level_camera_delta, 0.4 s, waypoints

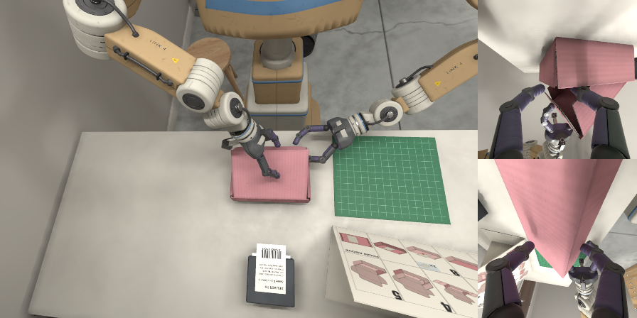R 8 638 228, 44 89 -15, 8 13 99, 75, tips 0 -46 146, 0 46 146. L 83 700 274, -90 36 -25, 27 -1 -96, 41, tips 0 29 146, 0 -28 146. Base. Camera 1573, -14 93 34, 99 15 0

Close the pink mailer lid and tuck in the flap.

R500512492520499498484t500499500i500491501 L501503501501500500499t500500500i500500500 B500500500
